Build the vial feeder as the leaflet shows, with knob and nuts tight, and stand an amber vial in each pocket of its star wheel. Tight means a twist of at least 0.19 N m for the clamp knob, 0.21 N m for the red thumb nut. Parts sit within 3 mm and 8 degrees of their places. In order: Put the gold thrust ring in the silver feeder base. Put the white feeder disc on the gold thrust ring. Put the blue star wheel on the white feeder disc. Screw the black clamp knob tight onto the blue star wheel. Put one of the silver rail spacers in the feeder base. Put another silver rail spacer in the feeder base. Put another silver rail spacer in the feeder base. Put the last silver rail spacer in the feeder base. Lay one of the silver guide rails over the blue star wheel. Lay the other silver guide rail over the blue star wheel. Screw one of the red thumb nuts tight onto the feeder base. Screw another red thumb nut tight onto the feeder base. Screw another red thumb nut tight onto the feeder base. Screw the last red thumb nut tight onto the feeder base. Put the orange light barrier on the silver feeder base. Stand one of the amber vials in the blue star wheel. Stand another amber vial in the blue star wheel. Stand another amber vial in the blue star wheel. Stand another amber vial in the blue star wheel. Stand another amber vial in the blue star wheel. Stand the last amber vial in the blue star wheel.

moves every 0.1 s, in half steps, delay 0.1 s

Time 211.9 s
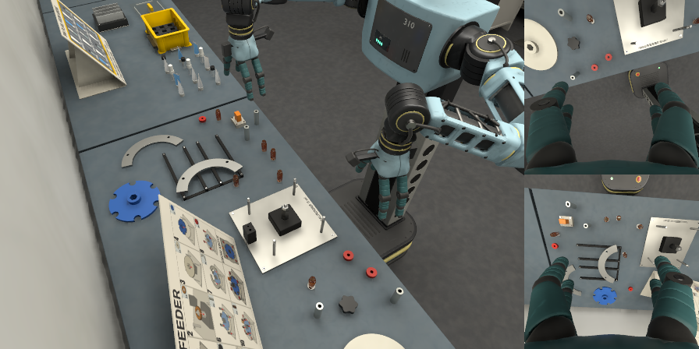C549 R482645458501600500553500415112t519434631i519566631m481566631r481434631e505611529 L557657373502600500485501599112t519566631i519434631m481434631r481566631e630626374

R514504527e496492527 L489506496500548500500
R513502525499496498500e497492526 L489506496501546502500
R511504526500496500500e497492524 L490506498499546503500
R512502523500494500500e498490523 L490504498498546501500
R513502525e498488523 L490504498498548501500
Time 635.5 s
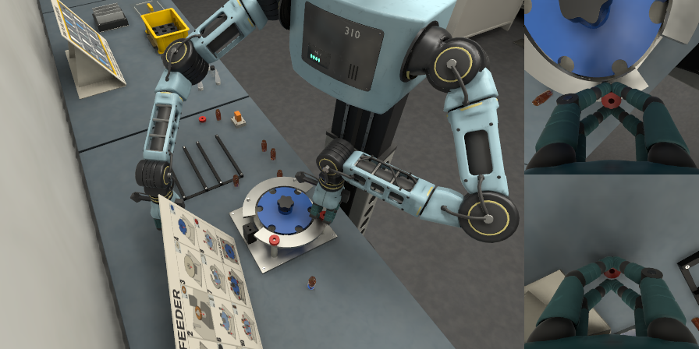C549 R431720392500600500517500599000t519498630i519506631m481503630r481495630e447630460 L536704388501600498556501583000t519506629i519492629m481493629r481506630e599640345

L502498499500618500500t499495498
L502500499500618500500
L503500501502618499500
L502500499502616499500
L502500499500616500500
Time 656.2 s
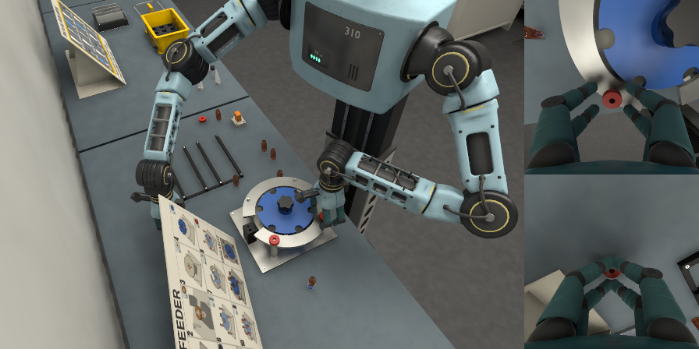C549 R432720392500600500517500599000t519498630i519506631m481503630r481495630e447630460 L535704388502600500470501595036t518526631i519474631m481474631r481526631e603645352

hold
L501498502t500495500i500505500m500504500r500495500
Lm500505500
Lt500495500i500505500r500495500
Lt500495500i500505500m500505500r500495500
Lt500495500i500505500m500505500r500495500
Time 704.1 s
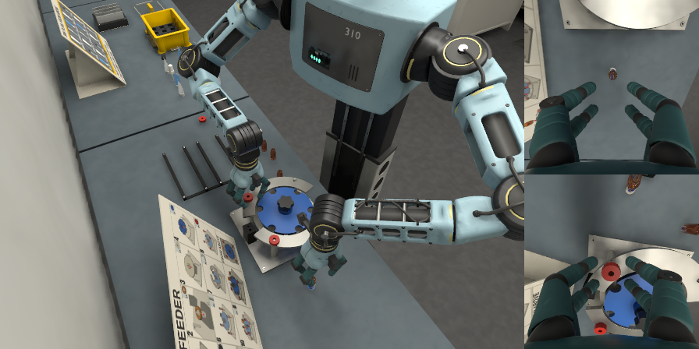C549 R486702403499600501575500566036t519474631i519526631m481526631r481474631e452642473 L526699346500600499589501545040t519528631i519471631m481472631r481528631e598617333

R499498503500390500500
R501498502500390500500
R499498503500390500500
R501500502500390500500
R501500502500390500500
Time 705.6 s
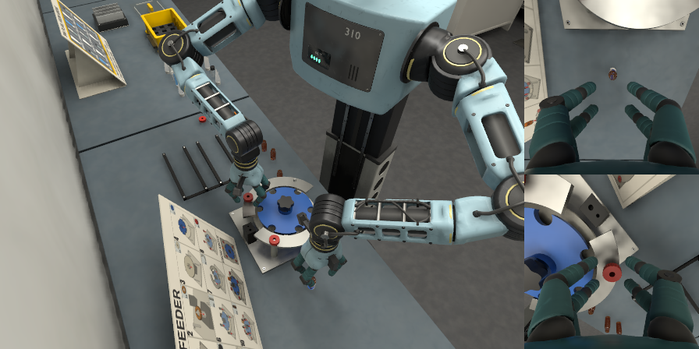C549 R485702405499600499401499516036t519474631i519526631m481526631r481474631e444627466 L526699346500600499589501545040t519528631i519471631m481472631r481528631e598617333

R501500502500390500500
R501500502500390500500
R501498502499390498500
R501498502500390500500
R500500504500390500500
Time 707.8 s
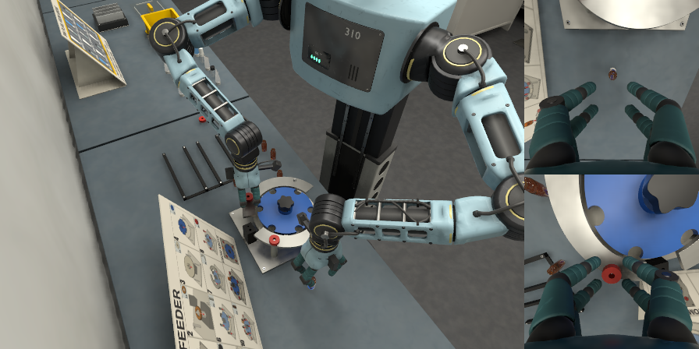C549 R483703404501600500518500402027t519479631i519522631m481522631r481478631e441616459 L526699346500600499589501545040t519528631i519471631m481472631r481528631e598617333

R501498502500506500500t500505500i500495500m500495500r500505500
R499498503500536500500t500505500i500495500m500495500r500505500
R499500503500570500500t500505500i500495500m500495500r500505500
R499500503500598500500t500505500i500495500m500495500r500505500
R499502503500612500500t500505500i500495500m500495500r500505500
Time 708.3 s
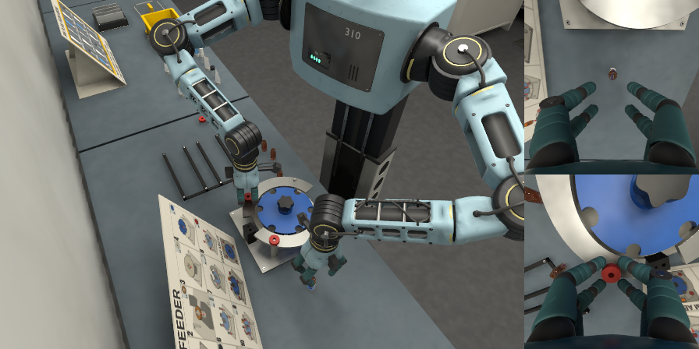C549 R483703404501600500504500400013t519486631i519515631m481516631r481485631e441617459 L526699346500600499589501545040t519528631i519471631m481472631r481528631e598617333

R499500503500616500500t500505500i500495500m500495500r500505500
R499500503498618501500t500506500i500495500m500495500r500505500
R499500503498618501500t500501500i500495500m500495500r500505500
R498500501500618500500i500495500m500495500r500505500
R498500501500618500500t500504498i500498499m500499499r500501499
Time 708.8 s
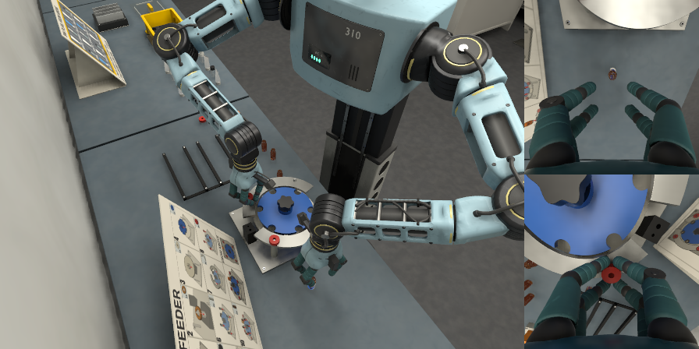C549 R483703405501600499433500426002t519491632i519509631m481509631r481491631e442621462 L526699346500600499589501545040t519528631i519471631m481472631r481528631e598617333

R499500503500618500500t500508497i500494497m500494497r500505497
R499502503500618500500t500511496i500490495m500490495r500510495
R499500503498616501500t500511496i500488494m500488494r500513494
R501500502498616501500
R500500500501618502500
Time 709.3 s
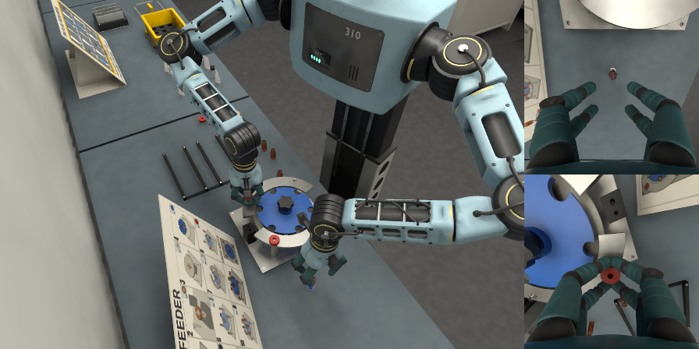C549 R484703406500600499400500497000t519494631i519506631m481505630r481493630e443626466 L526699346500600499589501545040t519528631i519471631m481472631r481528631e598617333

R500500500500618500500t499509496i500488494
R499500498500618500500
R499500498500618500500e509520509
R501500497500618500500
R500498500501618502500
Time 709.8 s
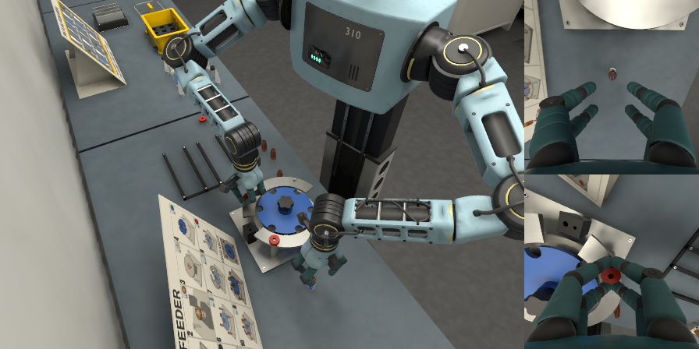C549 R485704405499600500428500569000t519495631i519506631m481504629r481495630e445631468 L526699346500600498589501545040t519528631i519471631m481472631r481528631e598617333

R500498500501618502500
R500498500500618500500
R500500500500618500500
R498500501498618501500
R498500501500618500500m500490495
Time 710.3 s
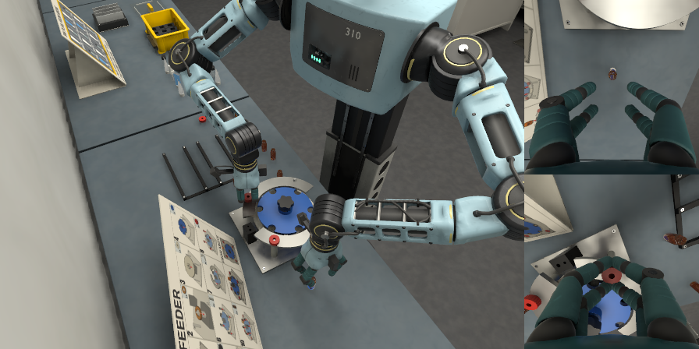C549 R486704404499600501499499600000t519495631i519507631m481505630r481496630e448636470 L526699346500600499589501545040t519528631i519471631m481472631r481528631e598617333

R498498501500618500500
R498498501500618500500
R498498501500618500500
R499498503500618500500
R498498501500618500500
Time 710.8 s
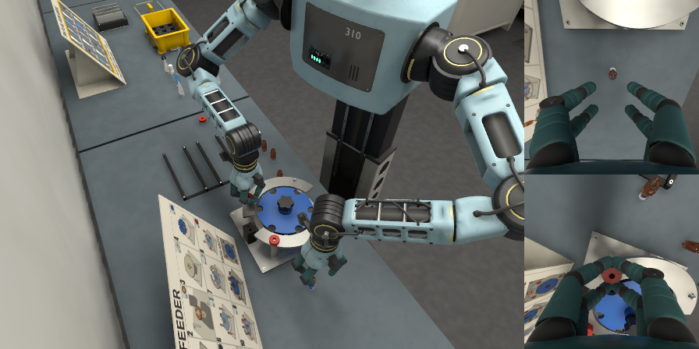C549 R485704403500600501571499570000t519495631i519507631m481505630r481496629e452642473 L526699346500600499589501546040t519528631i519471631m481472631r481528631e598617333

R498498501501616502500
R500498500499616503500
R500500500498618501500
R500500500498618501500
R500498500500618500500
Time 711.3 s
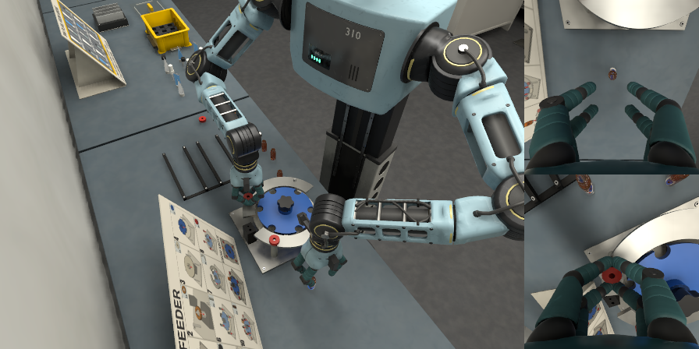C549 R484704403500600502600500498000t519495631i519507631m481505629r481497629e457647475 L526699346500600499589501545040t519528631i519471631m481472631r481528631e598617333

R499498503500618500500
R499498503500612500500
R499498503498582501500
R499498503498548501500
hold
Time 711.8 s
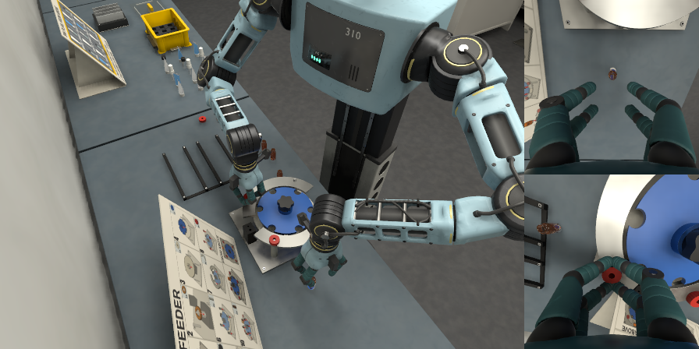C549 R483704403502600501571499430000t519495631i519507631m481504629r481497629e463653477 L526699346500600499589501545040t519528631i519471631m481472631r481528631e598617333

hold
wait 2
Rm500491496
Rt499501498i500495496m500498498r500501498
Rt499488500i500509500m500511501r500487501
Rt499480501i500518501m500520502r500478502
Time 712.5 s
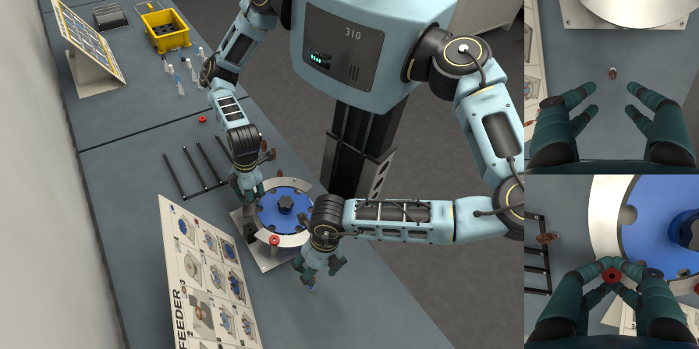C549 R483704403501600500564499423000t519495631i519507631m481504629r481497629e464653478 L526699346500600499589501545040t519528631i519471631m481472631r481528631e598617333

Rt500480501i500520501m500522502r500477502
Rt500486500i500517500m500517501r500482501
Rt500495500i500507500m500507500r500493500
Rt500499500
Ri500499500r500501500
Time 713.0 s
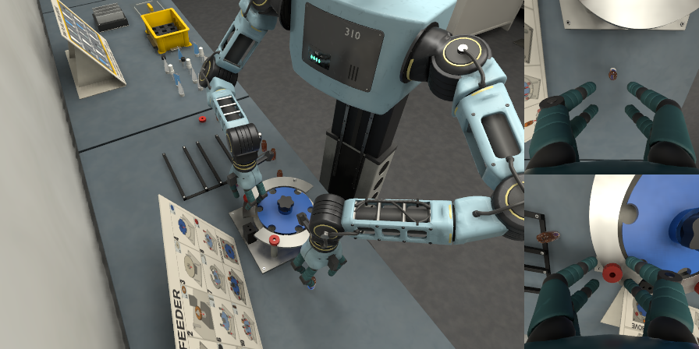C549 R483704403501600500564499424038t519473631i519527631m481527631r481473631e464653478 L526699346500600499589501545040t519528631i519471631m481472631r481528631e598617333

R501494502
R501490502500498500500
R500490500500486500500
R501494502500470500500
R501498502500442500500
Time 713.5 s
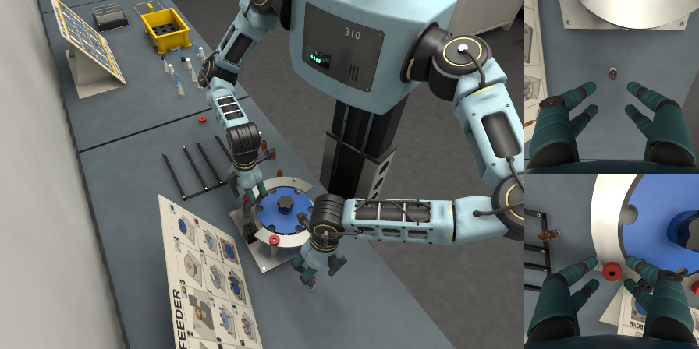C549 R483702403501600500567499426037t519473631i519527631m481527631r481474631e463653478 L526699346500600499589501545040t519528631i519471631m481472631r481528631e598617333

R502498504500418500500
R501498502500400500500
R501498502500390500500
R501500502500388500500
R499500503500388500500
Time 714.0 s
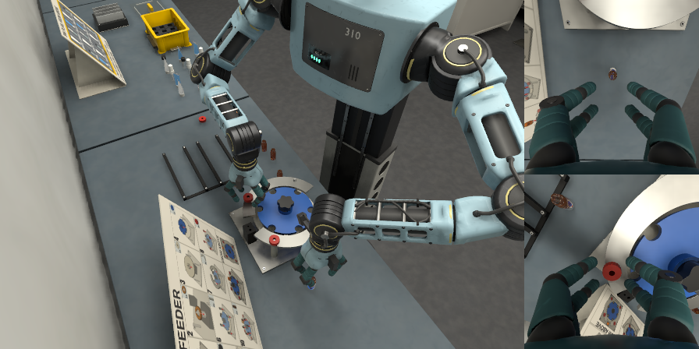C549 R484702403501600501595500468037t519473631i519527631m481527631r481474631e459649476 L526699346500600499589501545040t519528631i519471631m481472631r481528631e598617333

R501500502500388500500
R499498503500388500500
R499498503500388500500
R499498503500388500500
R499500503500388500500
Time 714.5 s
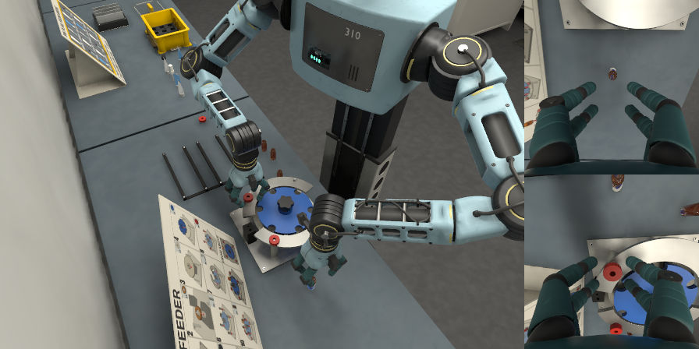C549 R485702403500600501587500549037t519473631i519527631m481527631r481474631e453644474 L526699346500600499589501545040t519528631i519471631m481472631r481528631e598617333

R499500503500388500500
R501498502500388500500
R501498502500386500500
R501498502500386500500
R502498504500386500500
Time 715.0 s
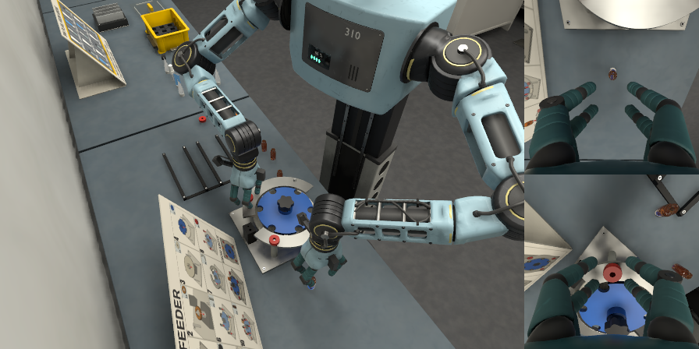C549 R485702404499600501528500596037t519473631i519527631m481527631r481474631e449638472 L526699346500600499589501545040t519528631i519471631m481472631r481528631e598617333

R502498504500388500500
R502498504500388500500
R501500502500388500500
R500500500500388500500
R501500502500388500500
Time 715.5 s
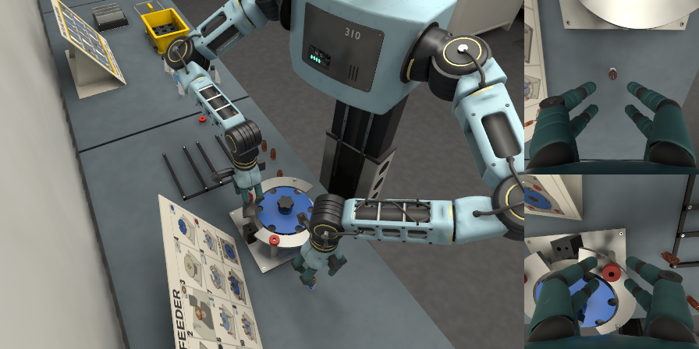C549 R486702405499600500454499589037t519474631i519527631m481527631r481474631e446633470 L526699346500600499589501545040t519528631i519471631m481472631r481528631e598617333

R501500502500388500500
R501498502500388500500
R501498502500388500500
R500498504500388500500
R499498503500386500500
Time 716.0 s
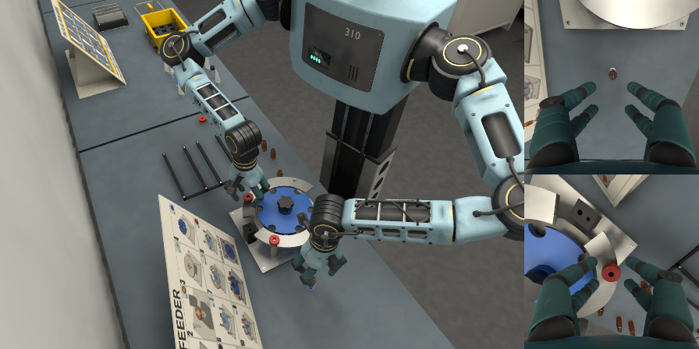C549 R485702405499600499405499532037t519474631i519527631m481527631r481474631e444629467 L526699346500600499589501545040t519528631i519471631m481472631r481528631e598617333

R500498504500386500500
R501500502500386500500
R501500502500388500500
R500500500500388500500
R501500502502388499500
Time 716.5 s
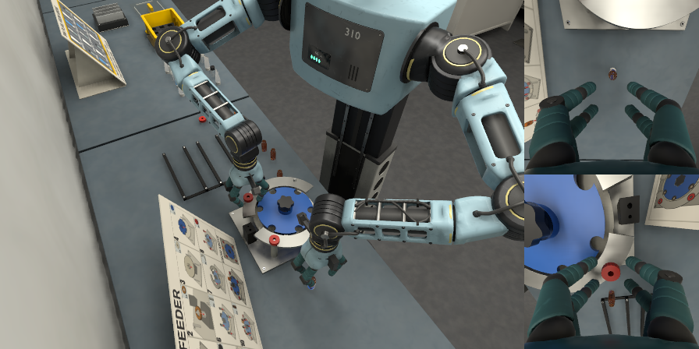C549 R484702406500600498407499464037t519474631i519527631m481527631r481474631e442624464 L526699346500600499589501545040t519528631i519471631m481472631r481528631e598617333

R501498502500388500500
R501498502500388500500
R501498502500388500500
R501500502500388500500
R502500504502390499500
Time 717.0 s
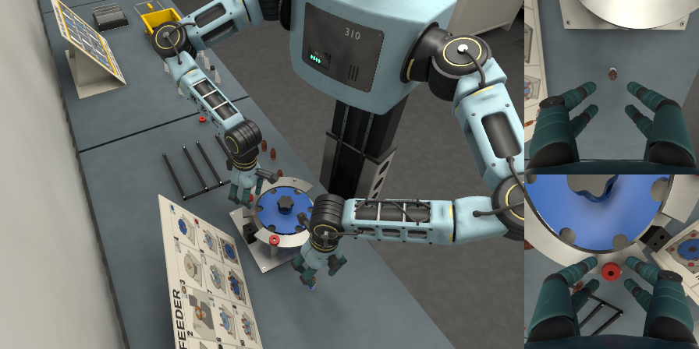C549 R483702405501600499465499406037t519474631i519527631m481527631r481474631e441619462 L526699346500600499589501545040t519528631i519471631m481472631r481528631e598617333

R502502504500408500500
R501506502500430500500
R499508503500458500500
hold
hold
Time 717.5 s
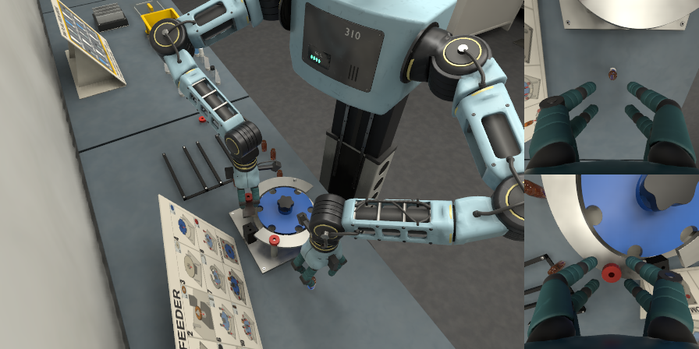C549 R483703404501600500517499401037t519474631i519527631m481527631r481474631e441616459 L526699346500600499589501545040t519528631i519471631m481472631r481528631e598617333

R501502502
hold
hold
hold
R502498504t500505500i500495500m500495500r500505500
R502496504
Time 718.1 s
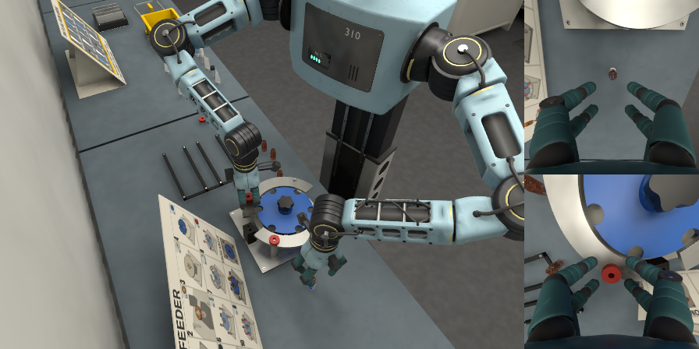C549 R483704404501600500518499402037t519474631i519526631m481526631r481474631e441617459 L526699346500600499589501545040t519528631i519471631m481472631r481528631e598617333

Rt500505500i500495500m500495500
R502498504t500505500i500495500m500495500r500505500
Rt500505500i500495500m500495500r500504500
R502500504500506500500t500505500i500495500m500495500r500504500
R501500502500536500500t500505500i500495500m500495500r500504500
